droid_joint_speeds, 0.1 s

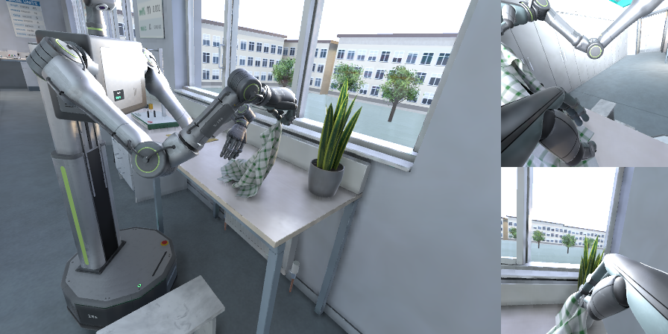R joints 49 23 91 59 -72 12, 789 -129 1203, 15 63 -76, 85 31 42, 0, tips 16 51 146, 26 57 149, 2 57 150, -15 58 145, -33 59 130. L joints 34 6 90 68 -111 -34, 556 65 958, -39 -24 -89, -18 97 -19, 40, tips 17 -27 148, 25 -85 149, 5 -85 149, -15 -85 145, -33 -88 130. Torso joints 797. Camera 738 -1000 1380, -4 91 -41, 99 8 9

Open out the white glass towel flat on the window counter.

[0.07, -0.03, -0.04, -0.03, -0.02, 0.02, 1.00, 0.000, 0.000, 0.000, 0.000, 0.000, 0.000, 0.000, 0.000, 0.000, 0.000, 0.000, 0.000, 0.000, 0.000, 0.000, 0.03, -0.26, -0.26, -0.33, 0.12, -0.21, 0.65, 0.000, 0.000, 0.000, 0.000, 0.000, 0.000, 0.000, 0.000, 0.000, 0.000, 0.000, 0.000, 0.000, 0.000, 0.000, 0.000]
